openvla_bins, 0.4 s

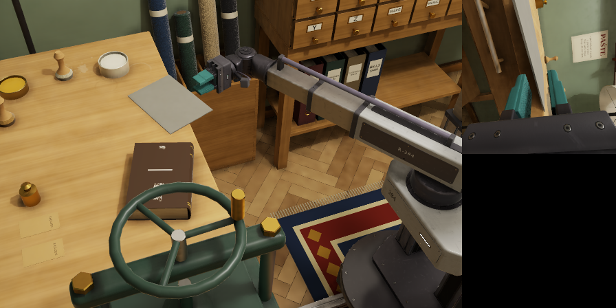R -93 -205 1578, -76 48 -44, -1 -68 -73, 26. Base. Camera 1024, 0 -68 -73

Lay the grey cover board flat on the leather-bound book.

128 128 128 127 128 128 71 128 128 128
